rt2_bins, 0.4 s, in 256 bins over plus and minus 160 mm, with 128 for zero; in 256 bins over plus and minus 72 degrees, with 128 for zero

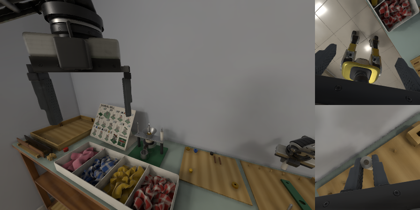R 346 -800 943, 28 -55 -79, -89 -45 0, 18. L 340 31 1315, 0 0 -100, 0 -100 0, 110. Base. Camera 129 -28 1389, 91 -28 -30, -29 -96 0

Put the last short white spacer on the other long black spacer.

0 162 180 162 128 128 132 255 128 128 128 128 128 128 0 128 128 128
